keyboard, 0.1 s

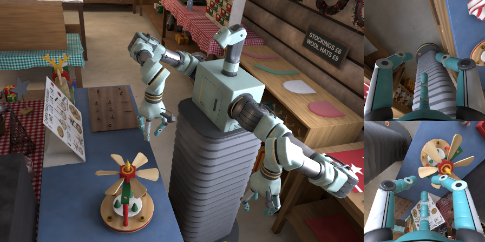R -48 681 840, -4 100 0, -94 -4 -34, 36, tips 0 -26 146, 22 13 146, -23 13 147. L 322 757 608, -2 100 0, -93 -1 -38, 55, tips 0 36 147, 31 -18 147, -30 -18 147. Base. Camera 1066, 6 59 81, 99 -10 0

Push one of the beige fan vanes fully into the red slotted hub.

R> d1 f8 w5 k1 e1 L> x1
